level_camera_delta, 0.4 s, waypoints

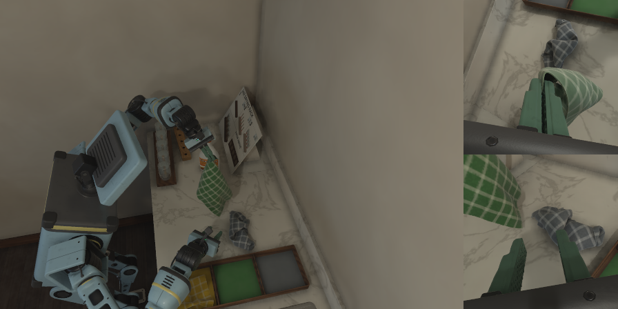R -58 1193 745, 38 48 79, 89 3 -45, 35. L -75 1025 989, 50 82 -29, -85 40 -35, 2. Base. Camera 1396, 1 71 70, 100 -1 0

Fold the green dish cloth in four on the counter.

R490496506505492494500 L478486484505516498498 B500500500
